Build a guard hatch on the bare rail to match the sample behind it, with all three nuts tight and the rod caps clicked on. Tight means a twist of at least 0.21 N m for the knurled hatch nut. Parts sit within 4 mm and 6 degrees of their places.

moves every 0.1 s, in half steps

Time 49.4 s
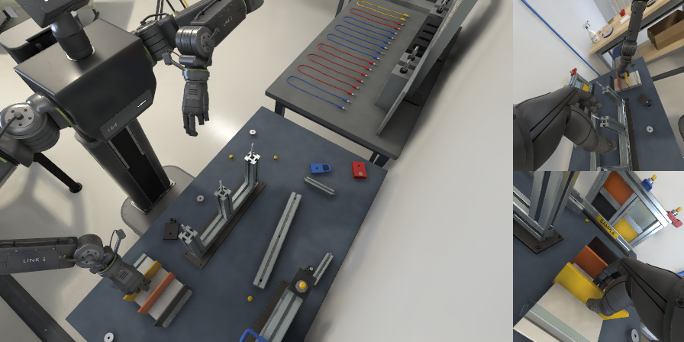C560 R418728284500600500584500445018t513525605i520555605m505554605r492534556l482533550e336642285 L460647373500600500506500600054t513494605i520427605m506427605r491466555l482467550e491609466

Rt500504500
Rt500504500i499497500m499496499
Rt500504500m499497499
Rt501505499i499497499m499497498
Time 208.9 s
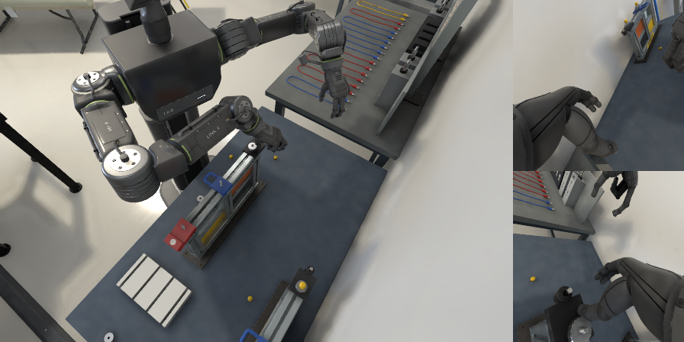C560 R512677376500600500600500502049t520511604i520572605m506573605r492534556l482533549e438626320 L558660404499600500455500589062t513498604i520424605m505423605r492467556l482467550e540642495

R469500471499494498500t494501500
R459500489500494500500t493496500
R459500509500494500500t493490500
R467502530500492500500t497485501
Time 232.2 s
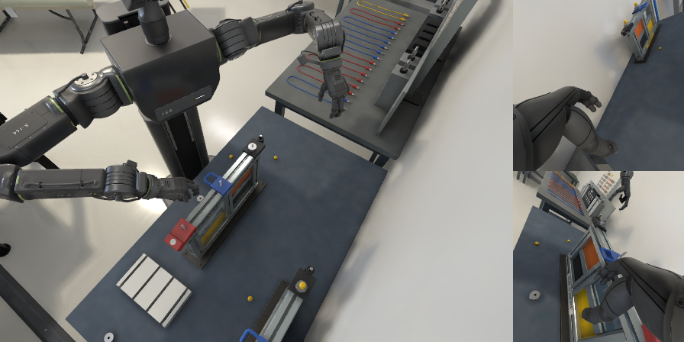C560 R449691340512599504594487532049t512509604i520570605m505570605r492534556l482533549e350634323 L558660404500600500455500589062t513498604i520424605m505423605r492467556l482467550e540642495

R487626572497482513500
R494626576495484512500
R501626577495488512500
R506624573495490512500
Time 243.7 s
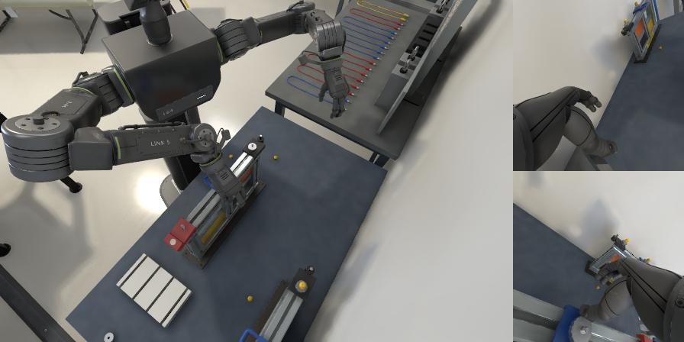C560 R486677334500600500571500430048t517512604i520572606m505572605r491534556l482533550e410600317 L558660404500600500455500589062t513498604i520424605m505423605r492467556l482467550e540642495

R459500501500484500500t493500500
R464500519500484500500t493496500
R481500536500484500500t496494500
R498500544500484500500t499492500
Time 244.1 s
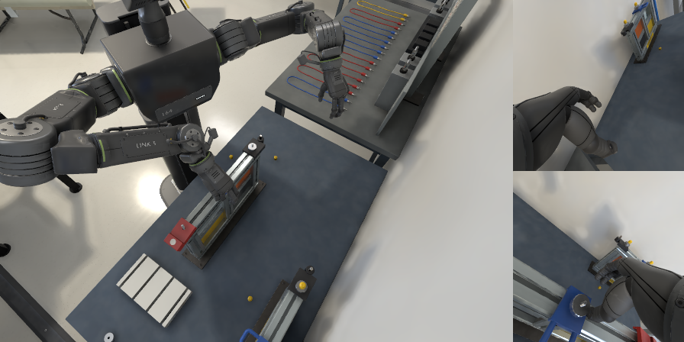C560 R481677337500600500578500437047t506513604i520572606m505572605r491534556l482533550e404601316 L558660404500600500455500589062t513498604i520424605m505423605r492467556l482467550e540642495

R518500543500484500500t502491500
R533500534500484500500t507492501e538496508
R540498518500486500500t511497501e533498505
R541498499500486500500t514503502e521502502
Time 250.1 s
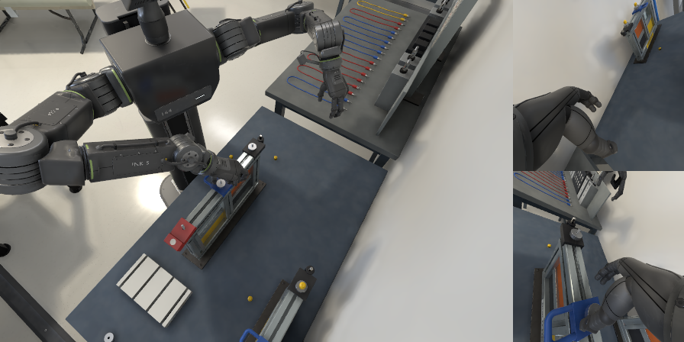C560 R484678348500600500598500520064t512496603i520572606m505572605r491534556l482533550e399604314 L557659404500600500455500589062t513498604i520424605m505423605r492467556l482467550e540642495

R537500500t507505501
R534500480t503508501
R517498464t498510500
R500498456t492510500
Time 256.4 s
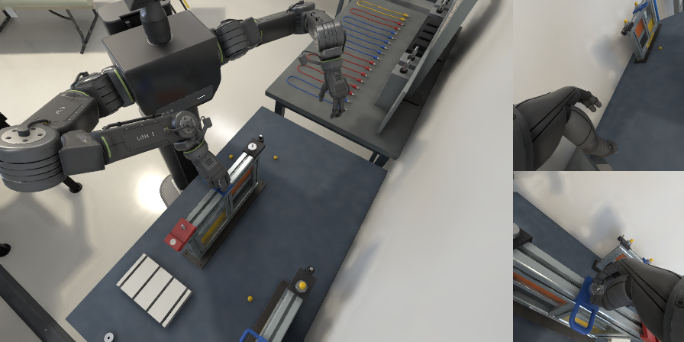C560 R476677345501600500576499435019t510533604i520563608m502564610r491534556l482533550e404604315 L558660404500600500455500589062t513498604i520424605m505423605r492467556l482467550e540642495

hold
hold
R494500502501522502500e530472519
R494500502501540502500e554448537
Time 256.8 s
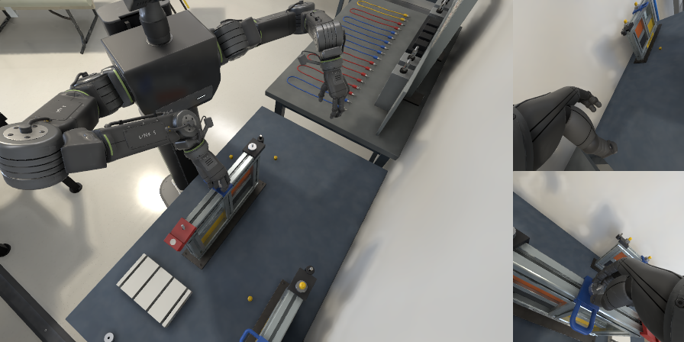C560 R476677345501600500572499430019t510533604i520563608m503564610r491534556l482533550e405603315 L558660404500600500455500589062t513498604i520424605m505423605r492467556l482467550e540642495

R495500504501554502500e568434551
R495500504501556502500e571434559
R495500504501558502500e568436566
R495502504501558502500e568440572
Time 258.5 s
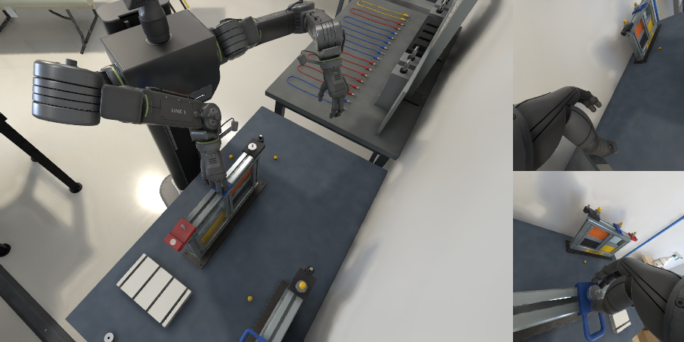C560 R478677344500600500531500405028t504524605i522564608m503567609r491534556l482533550e424585333 L558660404500600500455500589062t513498604i520424605m505423605r492467556l482467550e540642495

R499500496500392500500t502500499i499504499m500505499
R496500499500382500500t506494499i499504498m501505497e394530440
R494500500500378500500t507487498i498506498m502507496e381562425
R494500500500378500500t506486498i499503499m502502497e381582425
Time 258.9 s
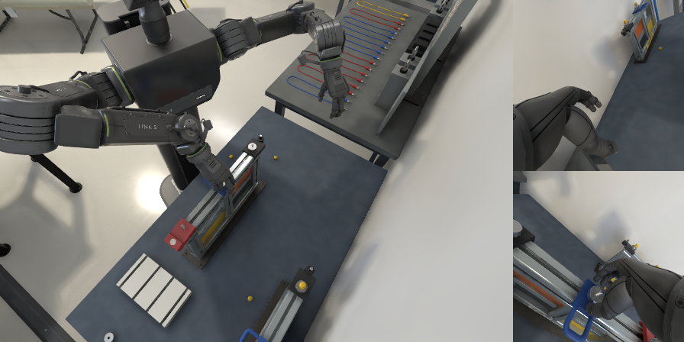C560 R478678344498600500587501450043t511515604i521569606m504573606r491534556l482533550e407590323 L558660404500600500455500589062t513498604i520424605m505423605r492467556l482467550e540642495

R494500500501382498500t504490499m501498498e393590437
R496500499501388498500t501497501i500499500m501495500e423566461
R498498499501418496500t499501501
Ri500499500m500498500
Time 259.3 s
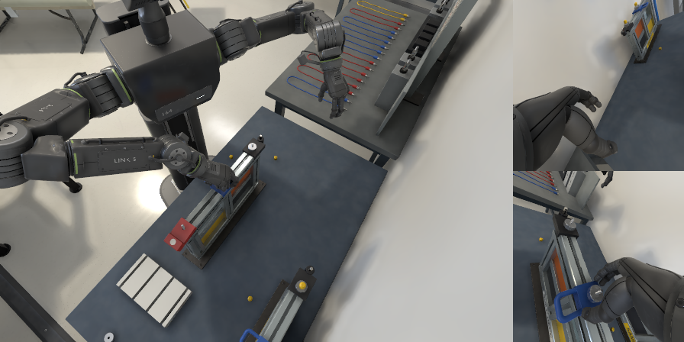C560 R478678344499600499600501509047t513510604i520569606m505569606r491534556l482533550e393601315 L558660404500600500455500589062t513498604i520424605m505423605r492467556l482467550e540642495

R500496500501486498500
hold
hold
R496500501
Rt500503500i497497500m498496500
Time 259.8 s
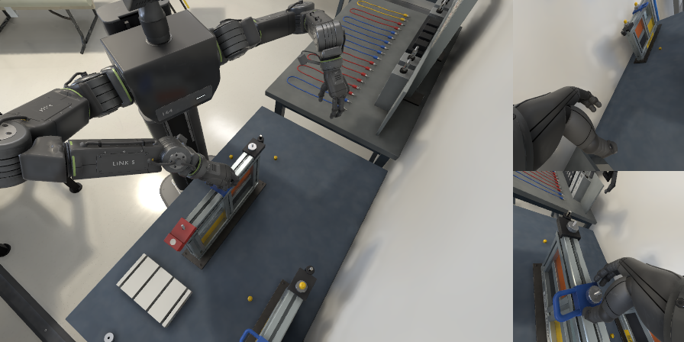C560 R478677344500600500599500512046t513510604i520569606m505568605r491534556l482533550e392602315 L558660404500600500455500589062t513498604i520424605m505423605r492467556l482467550e540642495

Rt502516500i498488500m498489501
Rt503527498i498490501
Rt504530495i500489501m500489501
Rt504531490i499490499m500490499
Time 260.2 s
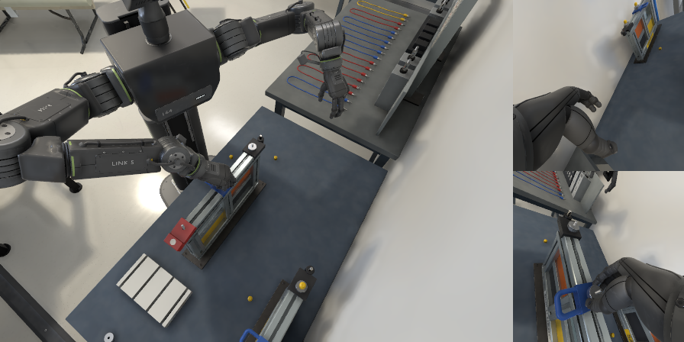C560 R477677344500600500599500512021t514525605i518559607m503558607r491534556l482533550e391602315 L557660404500600500455500589062t513498604i520424605m505423605r492467556l482467550e540642495

Rt505537484i499488498m500490498
Rt504537483i499484496m500486496
Rm501486496
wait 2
R492500502500524500500t504537482e489520491
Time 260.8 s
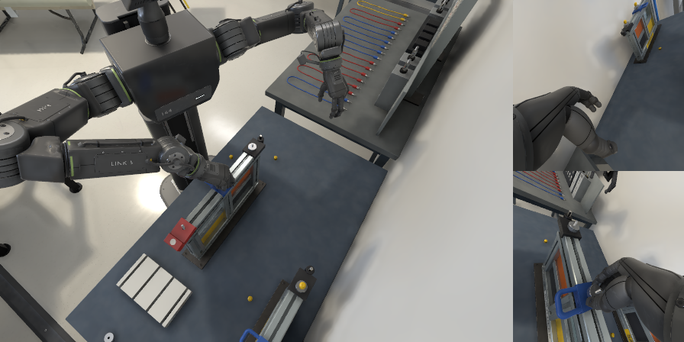C560 R477677344500600500599500511019t514526606i519558607m503557608r491534556l482533550e391602315 L557660404500600500455500589062t513498604i520424605m505423605r492467556l482467550e540642495

R482500503500546500500e484530488
R483500505500562500500
R488500503499568498500
R493500504499570498500t508531484m501480494
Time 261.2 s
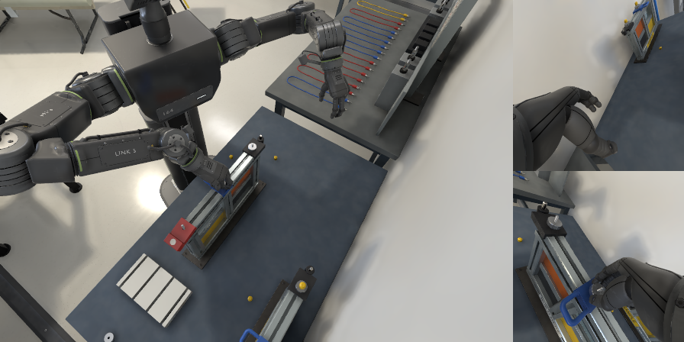C560 R476677345500600500597500475019t511532604i520561608m503564609r491534556l482533550e391606313 L558660404500600500455500589062t513498604i520424605m505423605r492467556l482467550e540642495

R494500502500570500500m501478493
R494502502500568500500t507529485m501476492e567480510
R494500502500564500500e571470517
R494500502498546501500t509528485
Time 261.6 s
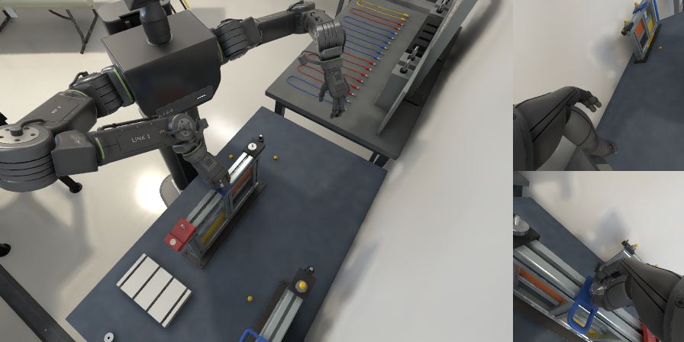C560 R476677345501600500580499439018t508533604i522561608m504565609r491534556l482533550e401603314 L558660404500600500455500589062t513498604i520424605m505423605r492467556l482467550e540642495

hold
hold
hold
hold
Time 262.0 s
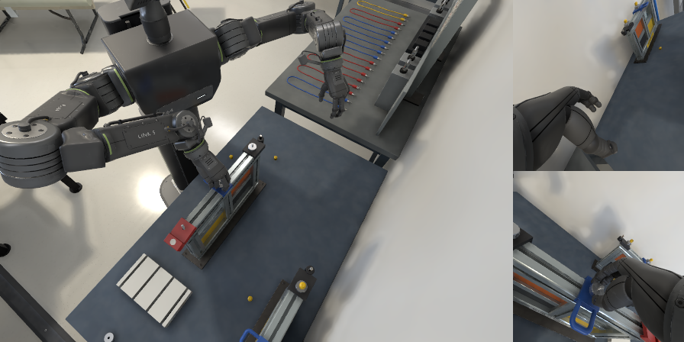C560 R476677346501600499576499435018t507533604i522561608m505565610r491534556l482533550e405602315 L558660404500600500455500589062t513498604i520424605m505423605r492467556l482467550e540642495

R491500498501522502500e524486512
R492500500502542501500e547464528
R492500502501554502500e567446546
R492500502501558502500e570438557
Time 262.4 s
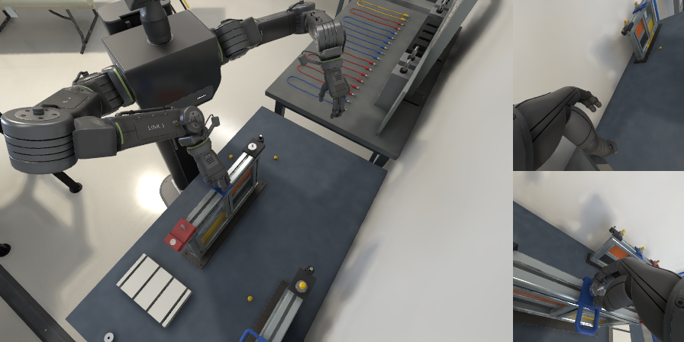C560 R477677346501600500560500420017t504534603i522560607m505566609r491534556l482533550e411597319 L558660404500600500455500589062t513498604i520424605m505423605r492467556l482467550e540642495

R492500500501558502500e568438566
R490500501500558500500e565444567
R488500501501560502500e559462556
R488500501501556502500e553474549
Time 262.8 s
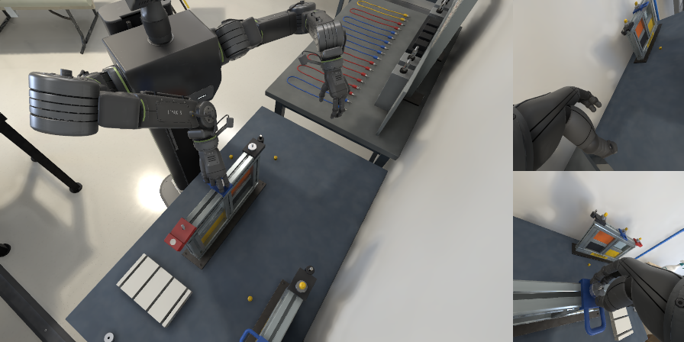C560 R477677346501600500530500405015t502535602i524558607m505566609r491534556l482533550e422587330 L558660404500600500455500589062t513498604i520424605m505423605r492467556l482467550e540642495

R488500501501540502500e537484535
Rt517524488
Rt516525487
R483500499501506502500
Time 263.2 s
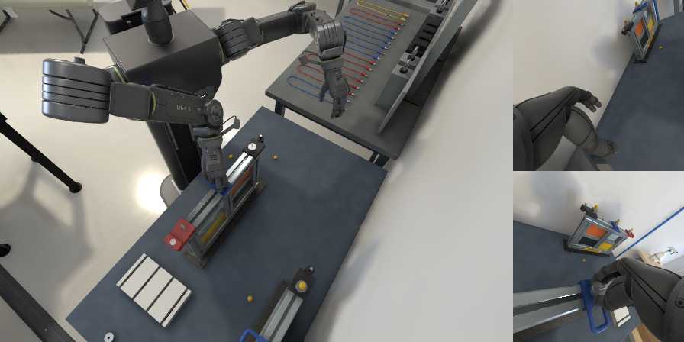C560 R478677346501600500519499402015t505535603i524557607m505567610r491534556l482533550e426585334 L558660404500600500455500589062t513498604i520424605m505423605r492467556l482467550e540642495

hold
Rt511520491i495488497m500480495
R487500491t504507498i498496499m500493499
R491500482t500499500i500501500m500501500
R497500480t500499500i499502500
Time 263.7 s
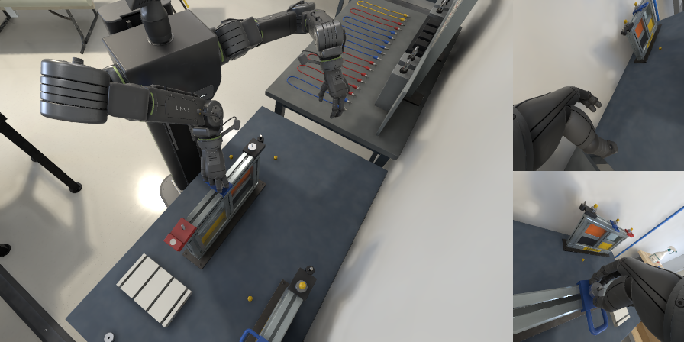C560 R477677345500600500518499402020t505531604i525559607m505566610r491534556l482533550e426585334 L558660404500600500455500589062t513498604i520424605m505423605r492467556l482467550e540642495

R499502482501498502500t500500499i499503500m499503500
R503502489500462500500t500502499i499502500m500504500
R505502495500420500500t501498499i498505499m500504499e441504469
R501500498500390500500t506491499i497506498m500504497
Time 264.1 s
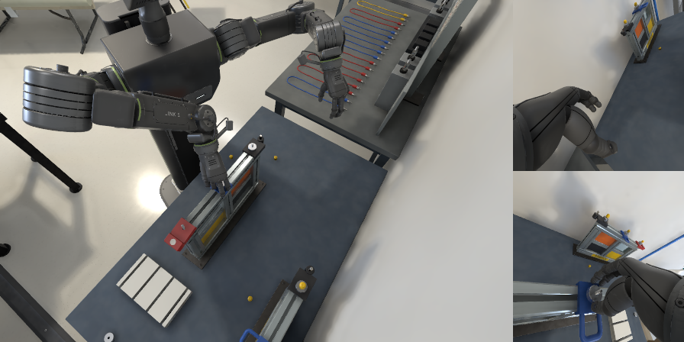C560 R478678344500600500546500411032t504523604i523562607m505571609r491534556l482533550e421586331 L558660404500600500455500589062t513498604i520424605m505423605r492467556l482467550e540642495

R498498501500380500500t509485499i497509498m501505496
R494498502500378500500t510485499i498506499m501502497e384552433
R495498504499378498500t506490500i498503500m501499498e379582426
R494500502501380498500t501498501m500495499e390596433
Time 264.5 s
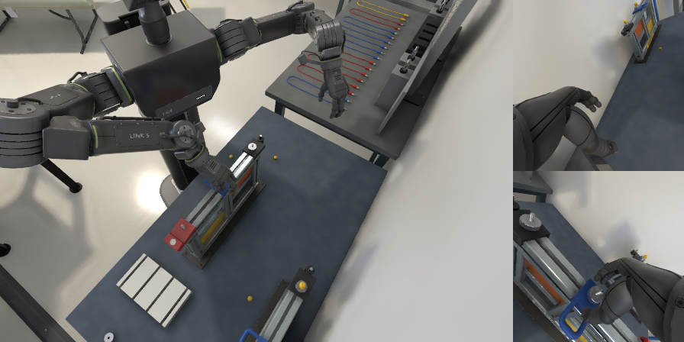C560 R478678344498600500594501467051t514508603i520569605m506573605r491534556l482533550e402594320 L558660404500600500455500589062t513498604i520424605m505423605r492467556l482467550e540642495

R495498497501386498500i499499500m500495500e418570459
R497496497501420496500
R502496499501458496500m500498500
R501498502
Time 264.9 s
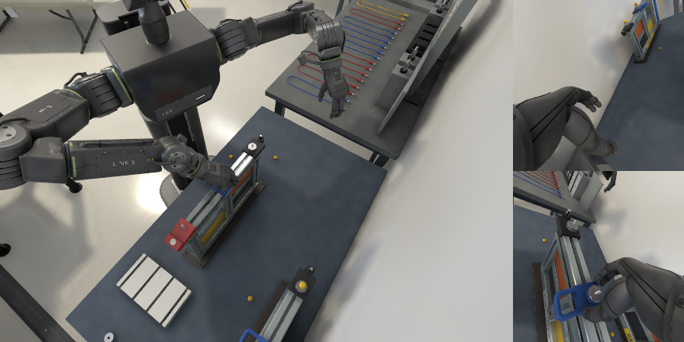C560 R478678344500600500599500511046t513510604i520568605m505569605r491534556l482533550e392602315 L558660404500600500455500589062t513498604i520424605m505423605r492467556l482467550e540642495

hold
hold
Rt500504500i498495500m498495500
Rt502517500i499491501m498490501
Rt503529497i499491501m498490501
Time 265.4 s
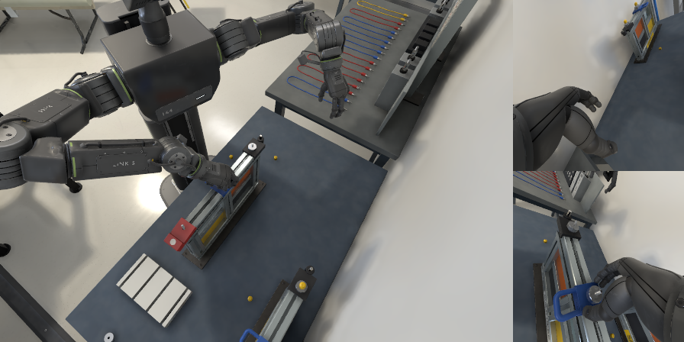C560 R478678344500600500599500512038t513514605i519564606m504564605r491534556l482533550e392602315 L558660404500600500455500589062t513498604i520424605m505423605r492467556l482467550e540642495

Rt504530494i499490500m499489500
Rt504532490i499489499m500490499
Rt504536484i499490499m500490499
Rt504536483i499488498m501487497
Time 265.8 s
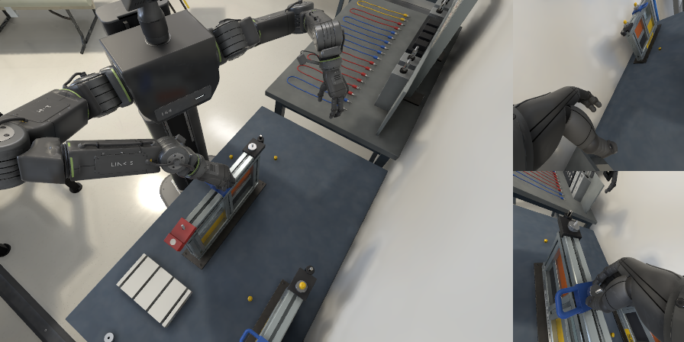C560 R477677344500600500599500512020t515527605i518559607m502558608r491534556l482533550e391602315 L557659404500600500455500589062t513498604i520424605m505423605r492467556l482467550e540642495

Rt503537482i499486498m501486497
Ri499486497
Rm501487496
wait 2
R492500502500524500500
R482500503500546500500
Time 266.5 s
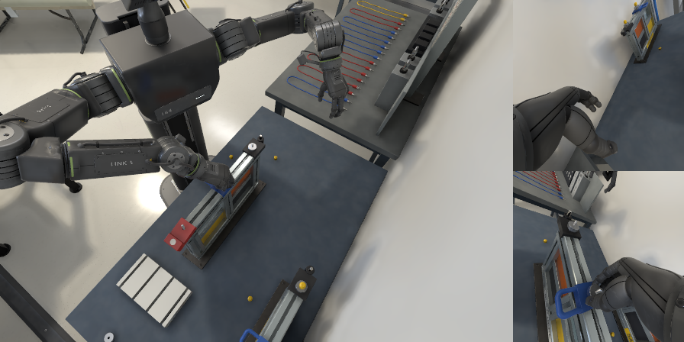C560 R477677344500600500600500508019t514527606i518559607m502558608r491534556l482533550e391602315 L557660404500600500455500589062t513498604i520424605m505423605r492467556l482467550e540642495

R483500505500562500500
R489500505500568500500
R493500504499568498500
R495500504500568500500t509531483m501480494e557492503
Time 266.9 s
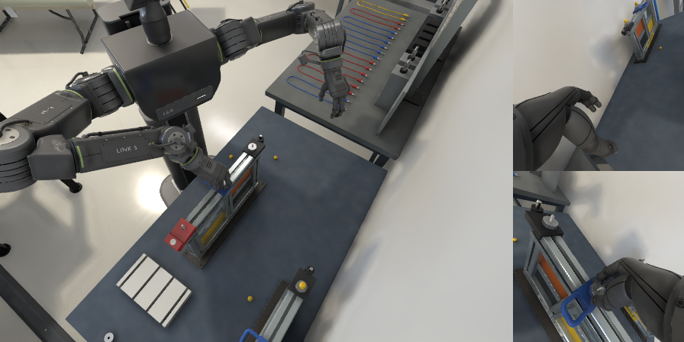C560 R476677345500600500595500470019t508532604i520562608m503564609r491534556l482533550e393604314 L558660404500600500455500589062t513498604i520424605m505423605r492467556l482467550e540642495

R495500504500570500500t512530484
R494500502500566500500t514529485i496485497
R494500502498546501500m501478493
R493500498499524502500t516527486i495486497m501477493
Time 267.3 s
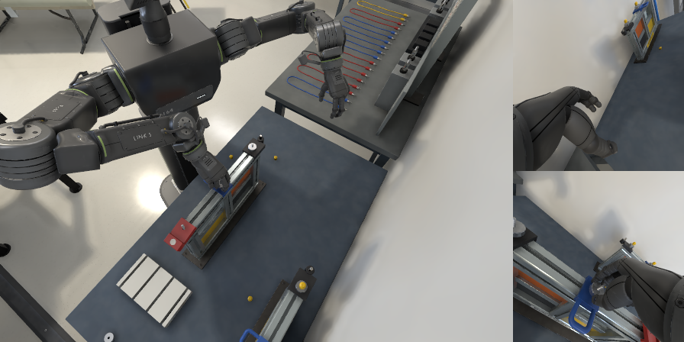C560 R476677345501600500578499437018t509533604i521563608m502565610r491534556l482533550e403602315 L558660404500600500455500589062t513498604i520424605m505423605r492467556l482467550e540642495

R493500498
hold
hold
R494500500501522502500e527484513
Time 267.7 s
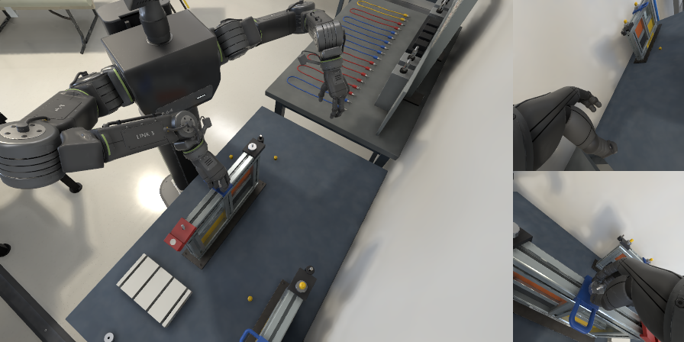C560 R476677345501600500576499435018t511533604i521564608m502564610r491534556l482533550e404602315 L558660404500600500455500589062t513498604i520424605m505423605r492467556l482467550e540642495

R494500502501542502500e550462530
R497500503500554500500e567442548
R499500504500556500500e573436559
R500500506500556500500e570436565
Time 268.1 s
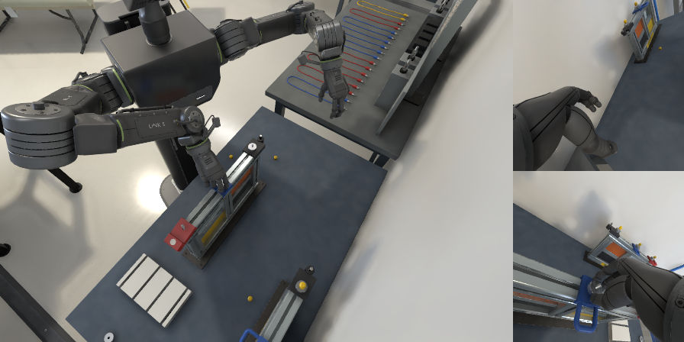C560 R476677345500600500556500417016t510534604i521566608m501559609r491534556l482533550e414594322 L558660404500600500455500589062t513498604i520424605m505423605r492467556l482467550e540642495

R500500506500556500500e567444568
R502498508500558500500
R504498505500554500500e551474550
R504498505500536500500
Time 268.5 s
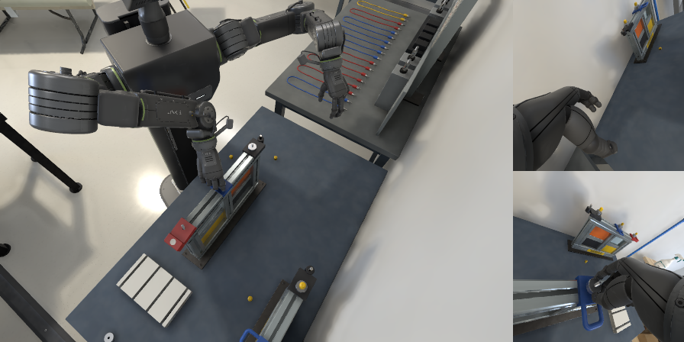C560 R475678346500600500525500403010t510537603i521568608m502550606r491534556l482533550e424586332 L558660404500600500455500589062t513498604i520424605m505423605r492467556l482467550e540642495

R505498505500518500500m501494497
Rm501498500
Rt512522488i497479497m501500500
Rt513521488m500501500
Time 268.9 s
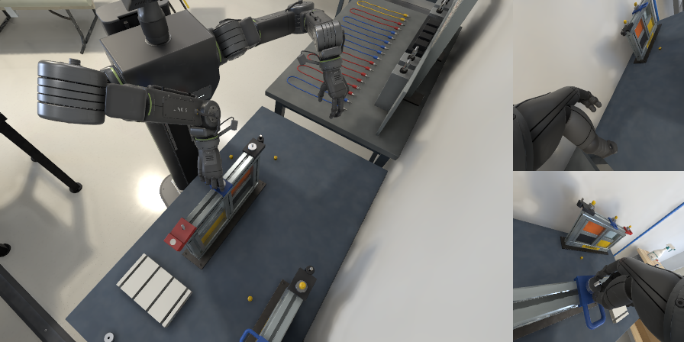C560 R475678346500600500517500401008t510538602i521568608m502549606r491534556l482533550e426585334 L557660404500600500455500589062t513498604i520424605m505423605r492467556l482467550e540642495

Rt510516492i497484498
Rt503505498i498494500
Rt500499500i499500500
Rt500498500i500501500m500501500
Rt501498500i500501500
R502498501t501498500i500502500m500503500
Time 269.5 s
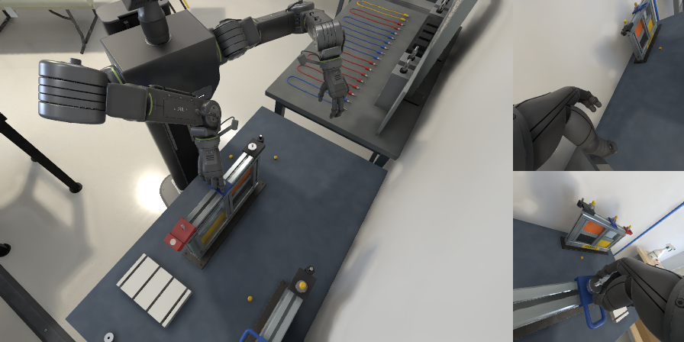C560 R476678346500600500517500401013t508536602i521571608m501551606r491534556l482533550e426585334 L558660404500600500455500589062t513498604i520424605m505423605r492467556l482467550e540642495

Rt502492501i500506500m500508500
Rt503476501i499513498m501520499
Rt503476502i499513498m504525499
Ri499510497m505523498
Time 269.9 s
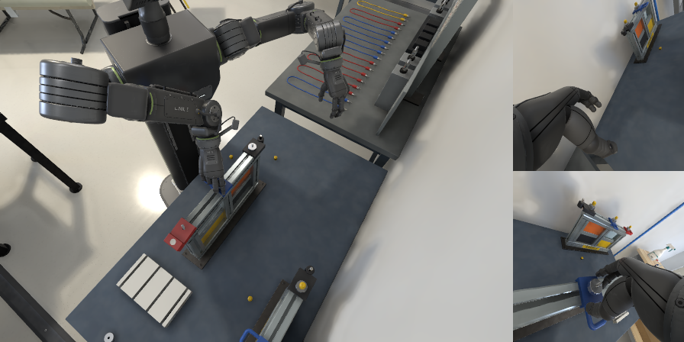C560 R476678346500600500517500401050t511515604i520583606m503571605r491534556l482533550e426585334 L558660404500600500455500589062t513498604i520424605m505423605r492467556l482467550e540642495

Ri499506498m504508499
Rt501497500i500504499m501497501
Rm500493501
Ri500501500
